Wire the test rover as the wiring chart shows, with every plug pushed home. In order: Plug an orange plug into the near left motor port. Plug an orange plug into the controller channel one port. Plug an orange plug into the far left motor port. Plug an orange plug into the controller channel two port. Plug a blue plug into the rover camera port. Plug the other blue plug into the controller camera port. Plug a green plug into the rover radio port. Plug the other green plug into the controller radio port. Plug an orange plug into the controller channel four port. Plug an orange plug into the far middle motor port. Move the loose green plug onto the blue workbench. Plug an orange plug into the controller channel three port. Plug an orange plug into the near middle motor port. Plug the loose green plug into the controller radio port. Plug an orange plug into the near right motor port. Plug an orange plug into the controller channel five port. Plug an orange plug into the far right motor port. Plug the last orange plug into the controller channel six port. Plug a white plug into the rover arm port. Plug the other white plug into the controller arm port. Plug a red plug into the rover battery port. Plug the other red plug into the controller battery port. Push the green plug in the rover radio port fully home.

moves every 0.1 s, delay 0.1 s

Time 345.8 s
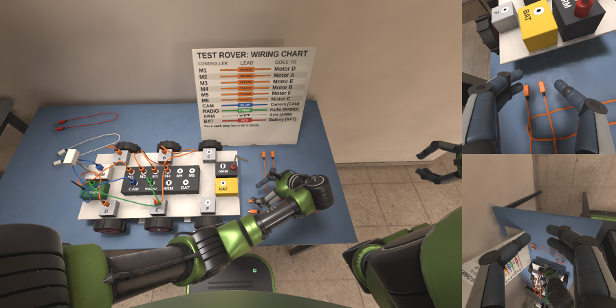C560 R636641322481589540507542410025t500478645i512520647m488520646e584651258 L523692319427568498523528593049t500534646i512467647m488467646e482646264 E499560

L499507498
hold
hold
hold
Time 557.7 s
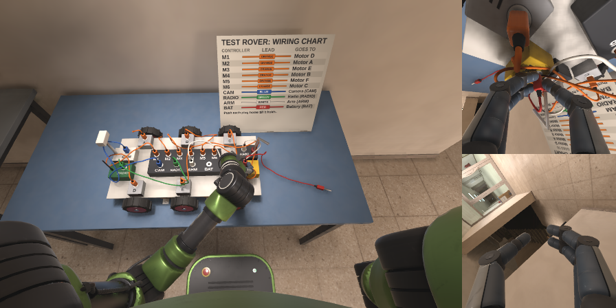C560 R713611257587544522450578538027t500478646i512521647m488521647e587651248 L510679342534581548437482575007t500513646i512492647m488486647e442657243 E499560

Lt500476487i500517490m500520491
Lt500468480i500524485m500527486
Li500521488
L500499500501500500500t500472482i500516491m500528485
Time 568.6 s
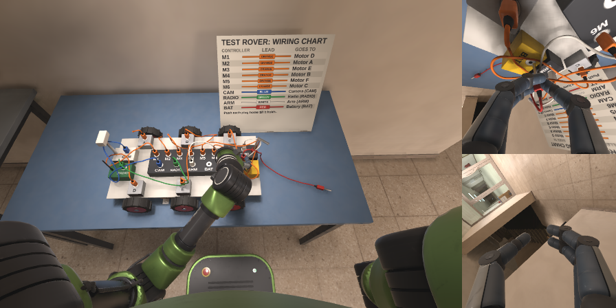C560 R713611257587544522451578538027t500478646i512521647m488521647e587651248 L509671343535580549436481575000t500510645i512502642m488488646e443657244 E499560

L502500498
hold
hold
hold
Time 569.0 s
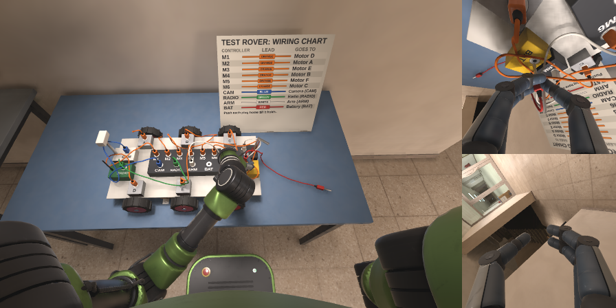C560 R713611257587544522451578538027t500478646i512521647m488521647e587651248 L510671343535580549436482575000t500510645i512502642m488488646e444657244 E499560

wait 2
L501499500501500503500
L503499502502500505500
L505499506502500505500
L506500509501500503500
L507500512
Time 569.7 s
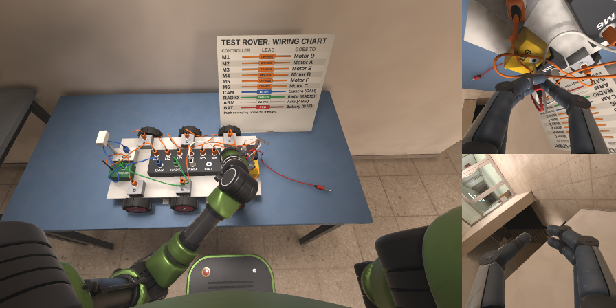C560 R713611257587544522451578538027t500478646i512521647m488521647e587651248 L511671344531581550437478575000t500510645i512502642m488488646e446657247 E499560

L507500512
L507500511
L505499509
L503499505
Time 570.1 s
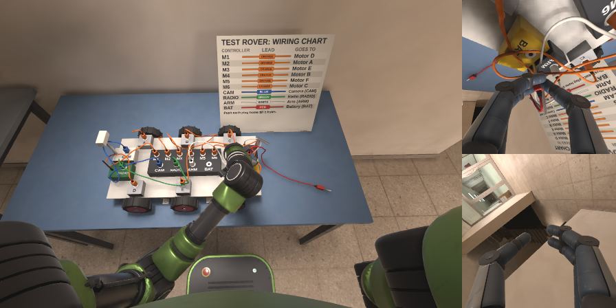C560 R713611257587544522451578538027t500478646i512521647m488521647e587651248 L514672348530581550438477575000t500510645i512502642m488488646e449657250 E499560

L501498502
L499496497
L496494494
L494493490
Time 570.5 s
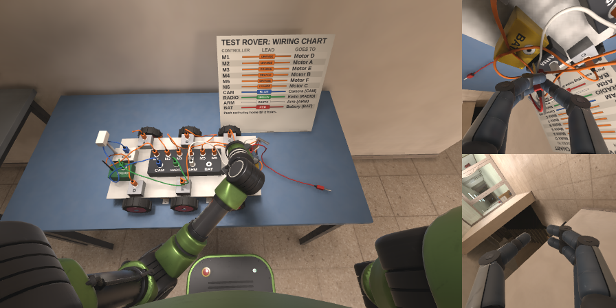C560 R713611257587544522451578538027t500478646i512521647m488521647e587651248 L514671349531581550437477575000t500510645i512502642m488488646e449657250 E499560

L491494488
L490496486
L490498486
L491499488
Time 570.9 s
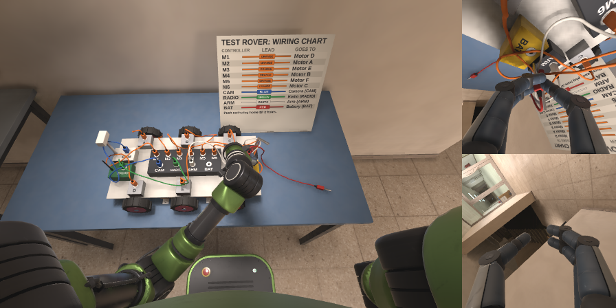C560 R713611257587544522451578538027t500478646i512521647m488521647e587651248 L512669346531581550437477575000t500510645i512502642m488488646e447657248 E499560

L493500491
L495501494
L497501497
hold
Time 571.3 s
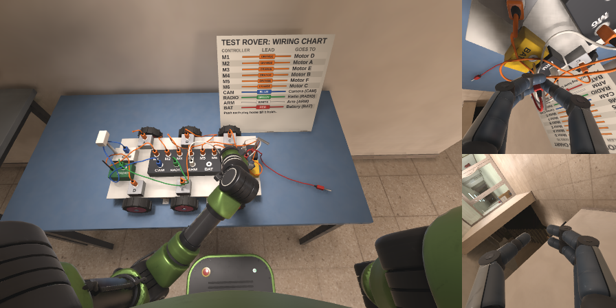C560 R713611257587544522451578538027t500478646i512521647m488521647e587651248 L510670343531581550437477575000t500510645i512502642m488488646e445657246 E499560

hold
L499500499
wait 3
L498502499
L497505498
L495506497
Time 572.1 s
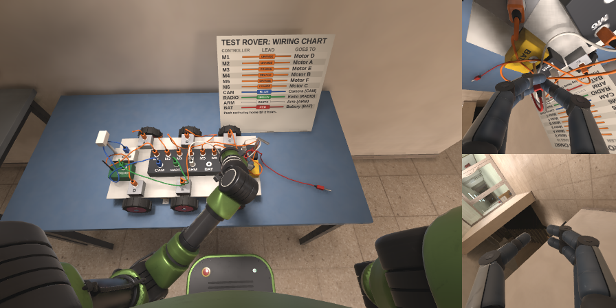C560 R713611257587544522451578538027t500478646i512521647m488521647e587651248 L510670342531581550437477575000t500510645i512502642m488488646e444657245 E499560

L492505495
L490502493
L489501492
L490499492
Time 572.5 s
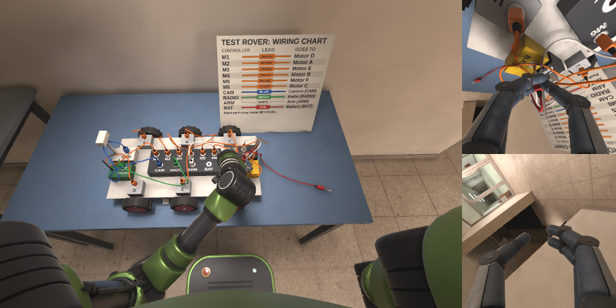C560 R713611257587544522451578538027t500478646i512521647m488521647e587651248 L508672341531581550437477575000t500510645i512502642m488488646e442657243 E499560

L491500493
hold
L497500498
L501499501
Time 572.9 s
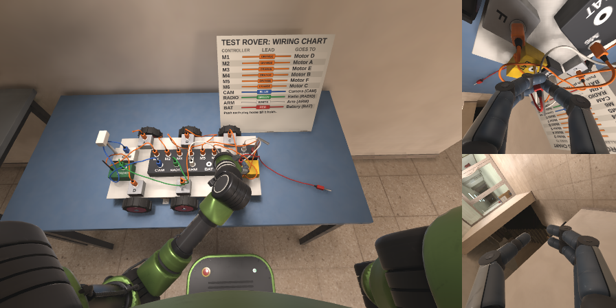C560 R713611257587544522451578538027t500478646i512521647m488521647e587651248 L505672339531581550437477575000t500510645i512502642m488488646e440657241 E499560

L505498504
L508497506
L510496507
L510497507
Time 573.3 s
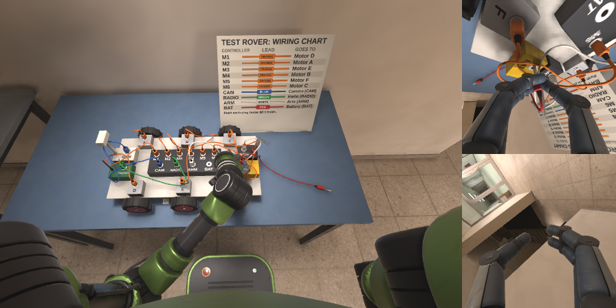C560 R713611257587544522451578538027t500478646i512521647m488521647e587651248 L507671341531581550437477575000t500510645i512502642m488488646e442657243 E499560

L508498506
hold
hold
hold
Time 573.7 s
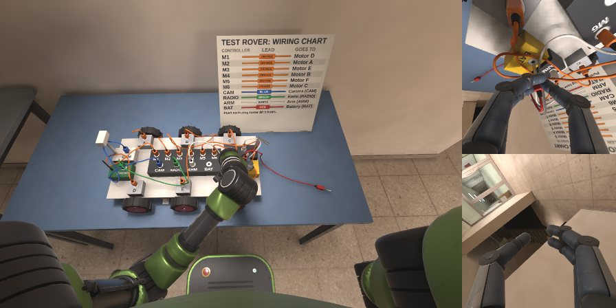C560 R713611257587544522450578538027t500478646i512521647m488521647e587651248 L510671343530581550437477575000t500510645i512502642m488488646e444657245 E499560

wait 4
L497501501
L495502503
L492503506
L490502509
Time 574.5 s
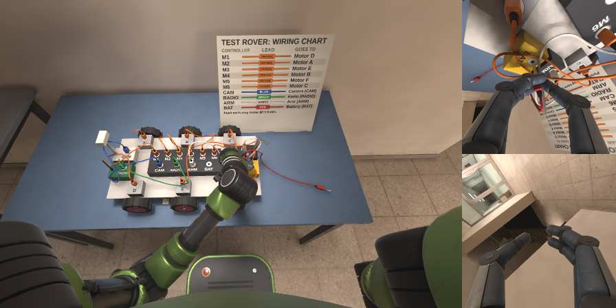C560 R713611257587544522450578538027t500478646i512521647m488521647e587651248 L509671343531581550438477575000t500510645i512502642m488488646e444657245 E499560

L490501512
L491500514m500517492
L493499513
L496499510
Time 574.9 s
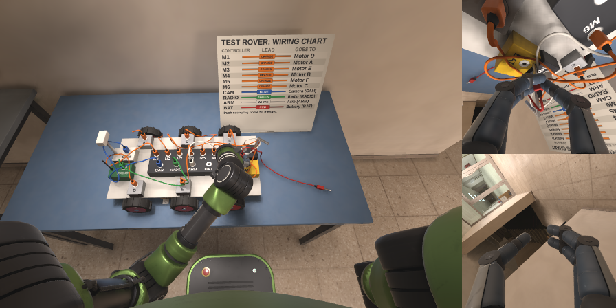C560 R713611257587544522451578538027t500478646i512521647m488521647e587651248 L507672347531581550438477575000t500510645i512502642m488487646e445657246 E499560

L501499505500500500500
L507500500
L512499496
L515498493
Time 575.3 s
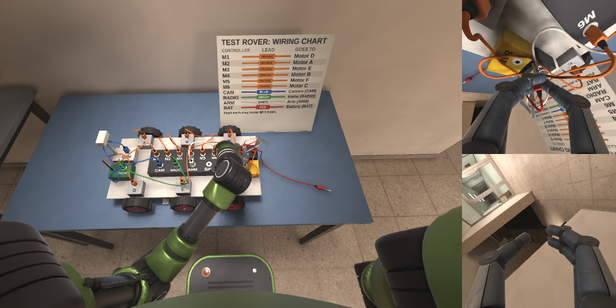C560 R713611257587544522451578538027t500478646i512521647m488521647e587651248 L507672349531581550438477575000t500510645i512502642m488487646e446657247 E499560

L513497492
L510496491
L504495489
L499495487
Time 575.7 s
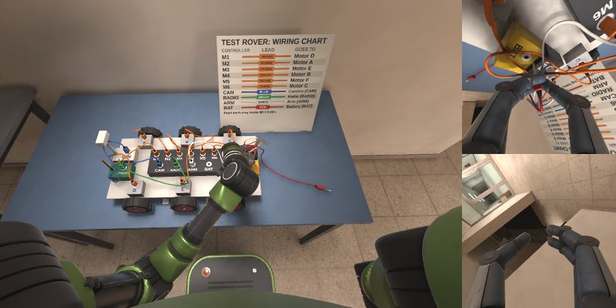C560 R713611257587544522450578538027t500478646i512521647m488521647e587651248 L511671347530581550438477575000t500510645i512502642m488487646e447657248 E499560

L495496487
L493498489
L493501492
L495502495
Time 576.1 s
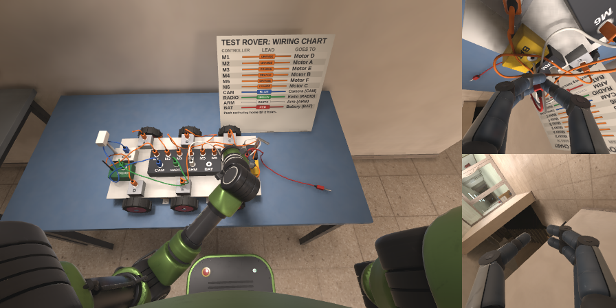C560 R713611257587544522451578538027t500478646i512521647m488521647e587651248 L511670344531581550438477575000t500510645i512502642m488487646e445657246 E499560

hold
hold
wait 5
L499500499
L500502498501500499500
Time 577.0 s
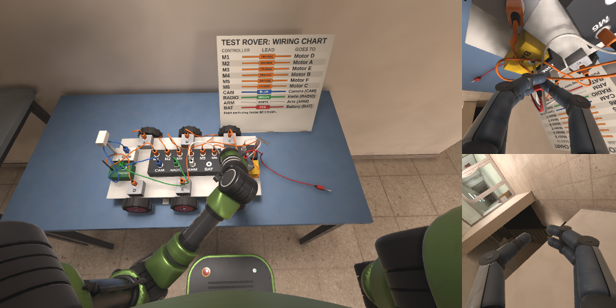C560 R713611257587544522451578538027t500478646i512521647m488521647e587651248 L510671343531581550438477575000t500510645i512502642m488487646e444657245 E499560

L500504498
L500506499
L499508499
L499509500
